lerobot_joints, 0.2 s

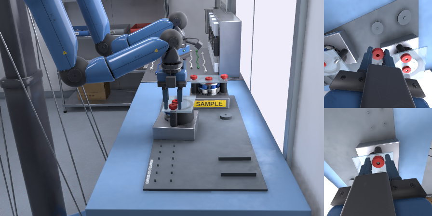R joints -16 7 103 0 -109 111, 456 -109 135, 0 0 -100, -100 8 0, 37. L joints -6 9 105 0 -113 155, 475 171 160, 0 0 -100, 53 85 0, 29. Torso joints 830. Base. Camera 509 -1213 560, -8 93 -37, 100 6 -5
{"right_j1.pos": -15.8, "right_j2.pos": 6.8, "right_j3.pos": 102.5, "right_j4.pos": 0.1, "right_j5.pos": -109.5, "right_j6.pos": 110.6, "right_grip.pos": 39, "left_j1.pos": -6.4, "left_j2.pos": 8.7, "left_j3.pos": 104.8, "left_j4.pos": 0.1, "left_j5.pos": -113.4, "left_j6.pos": 154.6, "left_grip.pos": 31, "t1.pos": 830.1, "forward.pos": 0.0, "left.pos": 0.0, "turn_left.pos": 0.0}

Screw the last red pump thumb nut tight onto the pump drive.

{"right_j1.pos": -15.7, "right_j2.pos": 7.3, "right_j3.pos": 104.1, "right_j4.pos": 0.1, "right_j5.pos": -111.5, "right_j6.pos": 110.6, "right_grip.pos": 39, "left_j1.pos": -8.2, "left_j2.pos": 9.0, "left_j3.pos": 104.3, "left_j4.pos": 0.0, "left_j5.pos": -113.3, "left_j6.pos": 155.4, "left_grip.pos": 21, "t1.pos": 830.1, "forward.pos": 0.2, "left.pos": 0.0, "turn_left.pos": 0.0}
